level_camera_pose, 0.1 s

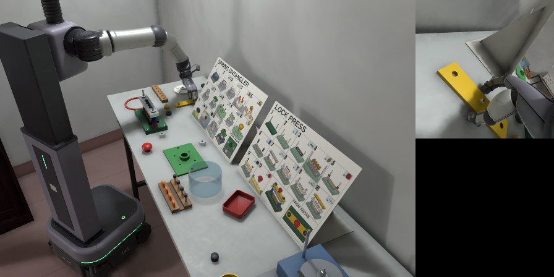R -88 873 1614, 1 100 0, 40 0 -92, 53, tips 13 6 105, 20 72 106, 5 72 105, -8 34 55. Base. Camera 887, -1 57 82, 100 2 0
R478718654501600500540500408053t500500500i500500500m500500500r500500500 B500500500

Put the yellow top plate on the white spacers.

R478719654501600500540500408054t500499500
